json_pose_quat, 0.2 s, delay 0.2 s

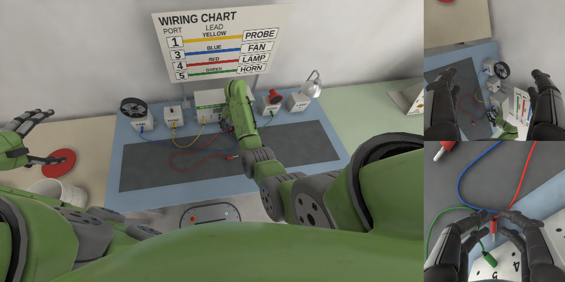R 533 -167 37, -10 4 -99, 58 81 -3, 20, tips 18 -18 147, 18 18 147, -18 18 147, -18 -18 146. L 396 439 349, 70 -11 -71, 69 -15 71, 126, tips 18 74 147, 18 -74 147, -18 -74 147, -18 74 147. Base. Head -9 63. Camera 95 -8 778, 45 -7 -89, -15 -99 0
{"right": {"position": [0.533, -0.167, 0.037], "rotation": [0.053, -0.305, -0.951, -0.002], "gripper": 0.020, "thumb": [0.018, -0.018, 0.147], "index": [0.018, 0.018, 0.147], "middle": [-0.018, 0.018, 0.147], "ring": [-0.018, -0.018, 0.146]}, "left": {"position": [0.396, 0.439, 0.349], "rotation": [0.287, 0.713, 0.587, 0.254], "gripper": 0.126, "thumb": [0.018, 0.074, 0.147], "index": [0.018, -0.074, 0.147], "middle": [-0.018, -0.074, 0.147], "ring": [-0.018, 0.074, 0.147]}, "base": [0.000, 0.000, 0.000], "head": [-0.149, 1.099]}

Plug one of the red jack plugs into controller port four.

{"right": {"position": [0.534, -0.167, 0.030], "rotation": [0.055, -0.328, -0.943, -0.002], "thumb": [0.018, -0.019, 0.147], "middle": [-0.018, 0.017, 0.147], "ring": [-0.018, -0.019, 0.146]}, "left": {"rotation": [0.288, 0.713, 0.587, 0.254]}}
